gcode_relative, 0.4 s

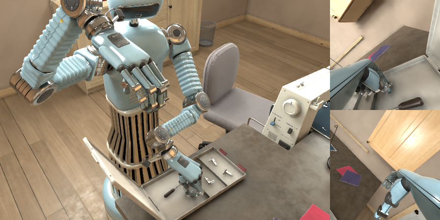R 529 -278 528, 4 -2 -100, 98 18 3, 84, tips 16 36 129, 25 137 127, 6 137 127, -11 138 122, -28 139 107. L 534 -92 22, 0 0 -100, -94 -34 0, 0, tips 17 -73 127, 18 -99 128, 7 -70 69, -10 -64 58, -22 -62 53. Camera 983 -565 891, -63 49 -60, 61 79 0

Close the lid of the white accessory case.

T1 G91 G1 X-14.1 Y-25.6 Z-23.4 A-1.3 B-2.1 C13.0 S62.6
T1 M100 (thumb) -0.1 5.5 0.3
T1 M100 (index) 0.0 -8.1 0.0
T1 M100 (middle) 0.0 -7.8 -0.1
T1 M100 (ring) 0.0 -8.0 -0.1
T1 M100 (little) 0.1 -8.5 0.0
T2 G91 G1 X0.4 Y5.4 Z37.0 A-0.1 B0.0 C-1.5 S43.0
T2 M100 (thumb) -1.1 27.0 1.0
T2 M100 (index) -1.0 -34.5 0.1
T2 M100 (middle) 0.0 1.3 10.0
T2 M100 (ring) 0.3 1.4 6.7
T2 M100 (little) 0.6 1.0 4.6
